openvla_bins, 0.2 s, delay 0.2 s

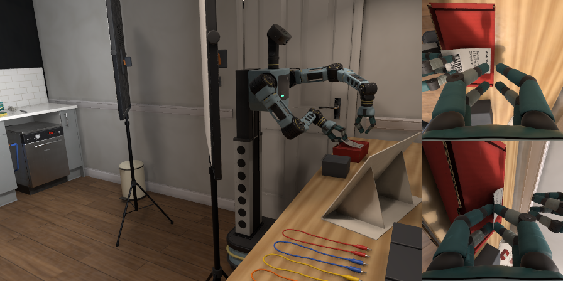R 744 -9 1803, 69 63 -36, 40 -74 -53, 0, tips 19 -4 130, 19 8 130, -19 7 130, -19 -5 130. L 827 -55 1727, 4 97 25, 80 11 -58, 9, tips 19 13 131, 19 -13 131, -19 -13 131, -19 13 131. Base. Camera 1392, -4 -97 -25

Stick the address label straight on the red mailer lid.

128 128 128 128 128 128 1 128 128 128 128 128 128 128 128 128 128 128 128 125 141 133 128 128 128 0 128 128 128 128 129 128 128 130 128 128 127 128 128 128 128
